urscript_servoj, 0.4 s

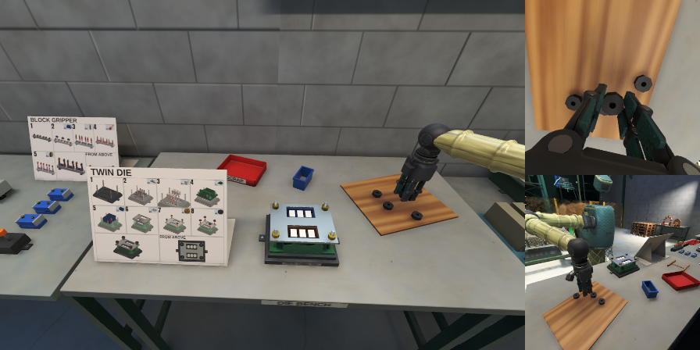R joints 107 67 64 91 -83 -80 -75, 751 -540 89, -1 1 -100, -99 -11 1, 31. Torso joints 639. Base. Camera 137 -2 660, 79 -1 -62, -1 -100 0
servoj([1.8757, 1.1624, 1.1105, 1.5856, -1.4409, -1.3943, -1.3018])
rq_move(185)
set_torso([0.639])
set_base([0.000, 0.000, 0.0000])

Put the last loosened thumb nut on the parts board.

servoj([1.8266, 1.1381, 1.0723, 1.5071, -1.4447, -1.3094, -1.1995])
rq_move(210)
set_base([0.000, 0.000, -0.0002])
